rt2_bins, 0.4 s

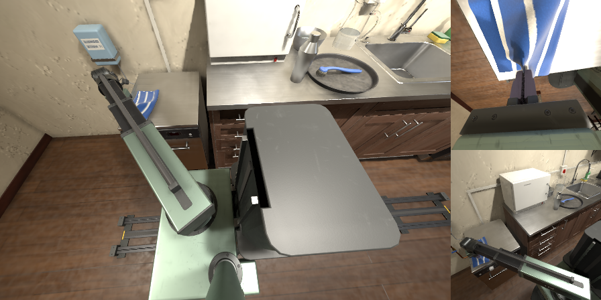R 436 -549 807, -5 0 -100, -100 -4 4, 2. Base. Camera -50 102 1386, -3 -52 -85, -100 7 0

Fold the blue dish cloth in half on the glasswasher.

0 128 128 99 128 128 128 255 128 128 128
